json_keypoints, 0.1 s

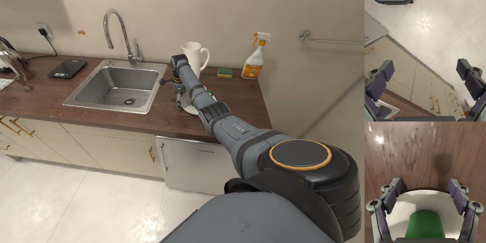R 622 -406 11, 0 0 -100, 76 -65 0, 82. L 402 338 256, 0 0 -100, 0 100 0, 106. Camera 117 -45 574, 52 -39 -76, -60 -80 0
{"right": {"points": [622.2, -406.2, 130.6, 583.4, -373.2, 10.5, 661.3, -439.6, 10.7]}, "left": {"points": [402.6, 337.7, 376.3, 402.4, 400.7, 256.3, 402.4, 274.7, 256.3]}}

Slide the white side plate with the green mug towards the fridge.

{"right": {"points": [620.0, -411.1, 129.6, 581.7, -377.8, 9.5, 658.5, -445.0, 9.7]}, "left": {"points": [402.6, 337.5, 376.3, 402.6, 400.5, 256.3, 402.5, 274.5, 256.2]}}
